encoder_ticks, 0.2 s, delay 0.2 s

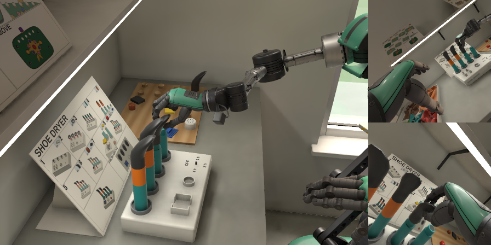R joints 71 35 -63 88 -3 -85 79, 696 -258 241, 49 -34 -80, 65 -48 59, 16, tips 15 30 124, 24 61 125, 7 61 125, -10 43 56, -22 42 51. L joints 32 43 5 105 91 -65 -33, 553 245 312, 41 -46 -79, -52 59 -62, 96, tips 15 12 123, 21 -106 124, 4 -106 125, -13 -107 122, -28 -104 102. Torso joints 249. Base. Camera 988 580 806, -33 -77 -54, -92 39 1
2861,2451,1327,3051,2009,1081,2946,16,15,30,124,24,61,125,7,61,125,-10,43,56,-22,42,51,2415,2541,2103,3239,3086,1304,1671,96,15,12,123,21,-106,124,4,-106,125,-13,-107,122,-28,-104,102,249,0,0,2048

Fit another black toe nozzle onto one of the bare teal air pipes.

2850,2452,1324,3050,2001,1086,2956,1,18,51,117,22,50,122,6,52,121,-10,43,56,-22,42,51,2415,2541,2103,3239,3086,1304,1671,96,15,12,123,21,-106,124,4,-106,125,-13,-107,122,-28,-104,102,249,0,0,2048
